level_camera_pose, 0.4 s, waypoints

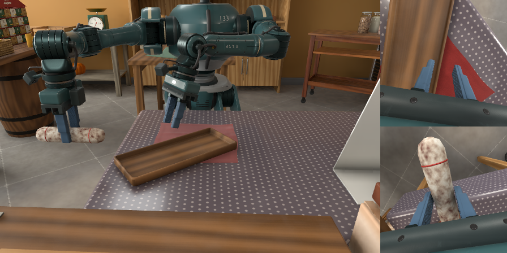R -293 298 627, 0 100 0, 9 0 100, 39. L -56 311 724, -28 94 -19, -55 0 84, 34. Base. Camera 386, -1 41 91, 100 1 0
R427574407500600500509500600039 L486578431472594481445500584034 B500500500

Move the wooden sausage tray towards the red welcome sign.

R427574407500600500509500600029 L486579431472594481445500584034 B500501502
